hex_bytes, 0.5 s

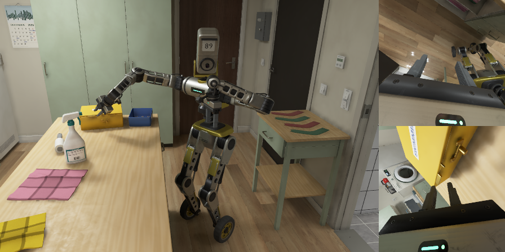R -580 608 1730, -65 66 38, 53 75 -40, 27. L 118 524 1352, 0 100 0, -37 1 93, 70. Base. Camera 746, 0 37 93, 100 -1 0

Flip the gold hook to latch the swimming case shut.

88F8477815B67234BCC028008008008008008005E1800800800
